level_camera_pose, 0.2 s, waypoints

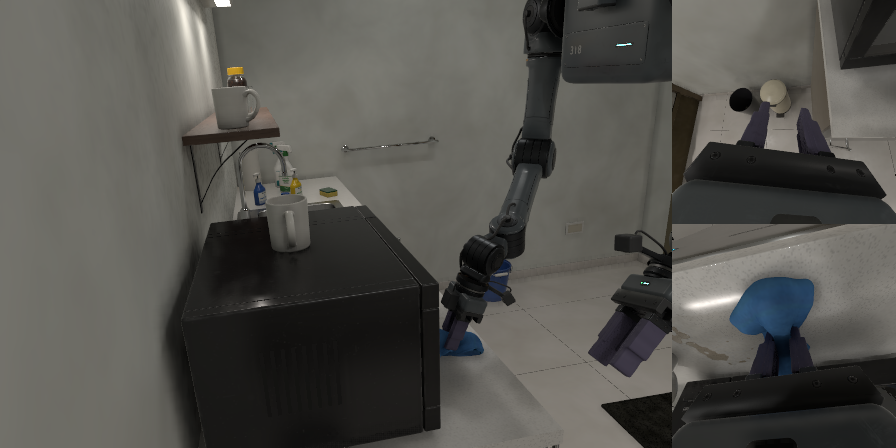R 207 574 905, -36 93 -5, 17 2 -98, 20. L 344 390 544, -67 70 -26, -3 31 95, 40. Base. Camera 1509, -2 30 95, 100 8 0
R552643476464593495517502402020 L586597386433570474497531595040 B500500500

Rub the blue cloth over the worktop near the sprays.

R548644475464593497518503402012
